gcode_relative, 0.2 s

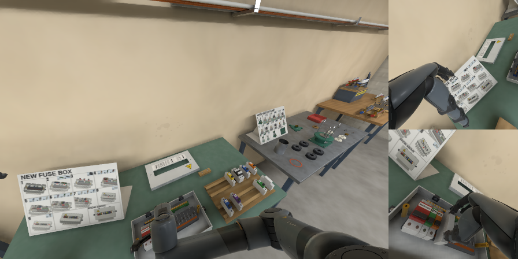R 405 53 946, 0 0 -100, 100 8 0, 26, tips 16 15 124, 26 69 125, 6 45 64, -14 43 56. L 430 466 1301, 0 0 -100, -97 26 0, 96, tips 17 13 122, 29 -106 123, 6 -107 125, -18 -107 121. Base. Head -14 34. Camera 136 -21 1605, 80 -21 -56, -25 -97 0

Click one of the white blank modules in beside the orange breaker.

T1 G91 G1 X-0.8 Y4.9 Z-3.8 A0.0 B0.0 C0.0 S10.5
T1 M100 (thumb) 1.6 -0.8 0.1
